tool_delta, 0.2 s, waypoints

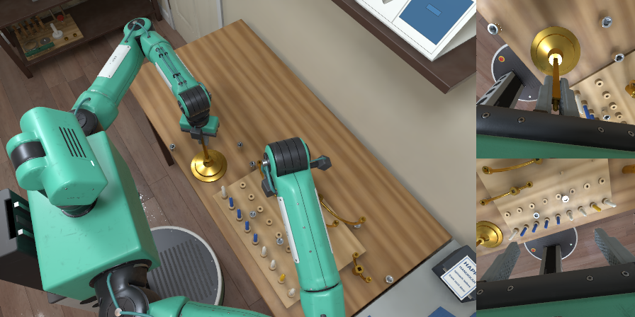R 77 808 326, 0 100 0, 41 0 -91, 110. L -144 965 593, 0 100 0, 98 0 -22, 10. Base. Camera 1146, -3 88 48, 100 3 0

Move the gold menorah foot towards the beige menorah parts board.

R500500500 L501500498500499501490 B500500500
